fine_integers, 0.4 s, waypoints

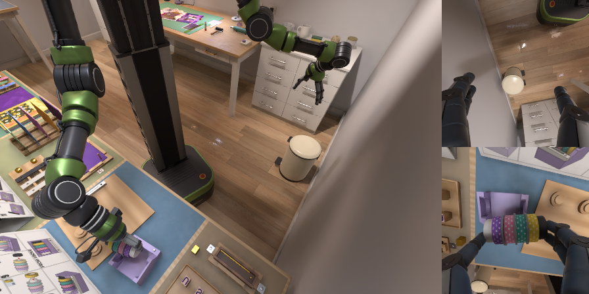R 583 -387 123, 0 0 -100, -82 -58 0, 93, tips 0 -55 146, 12 56 147, -12 55 147. L 443 593 169, 0 0 -100, -100 0 0, 126, tips 0 75 145, 12 -74 147, -12 -74 147. Base. Camera 882 -278 761, -51 40 -76, 59 81 3
58317,-38713,12343,-27880,14475,38,9341,0,-5502,14550,1152,5571,14686,-1151,5526,14680,44280,59328,16859,22201,-22193,-9,12610,0,7519,14543,1152,-7410,14652,-1152,-7410,14652,0,0,0

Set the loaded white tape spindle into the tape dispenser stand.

61175,-39507,11650,-26758,16462,35,7868,0,-4193,14591,1152,4399,14784,-1151,4353,14776,44240,59356,16857,22209,-22201,0,12610,0,7519,14542,1152,-7410,14652,-1151,-7410,14652,15,-5,0
